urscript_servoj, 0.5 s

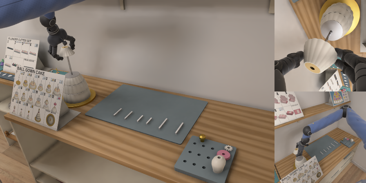R joints 101 32 -106 116 -55 -22 9, 786 9 323, 46 29 -84, -86 38 -33, 72, tips 0 -50 177, 15 40 178, -15 48 178. Torso joints 905. Base. Camera -150 -1113 788, 72 49 -49, 52 -85 -10
servoj([1.7563, 0.5610, -1.8539, 2.0284, -0.9617, -0.3799, 0.1534])
rq_move(135)
set_thumb([0.000, -0.050, 0.177])
set_index([0.015, 0.040, 0.178])
set_middle([-0.015, 0.048, 0.178])
set_torso([0.905])
set_base([0.000, 0.000, 0.0000])

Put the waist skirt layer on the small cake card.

servoj([1.7387, 0.5602, -1.8588, 2.0247, -0.9506, -0.3965, 0.1427])
rq_move(160)
set_thumb([0.000, -0.036, 0.175])
set_index([0.015, 0.034, 0.177])
set_middle([-0.015, 0.033, 0.176])
set_base([0.000, 0.000, 0.0003])
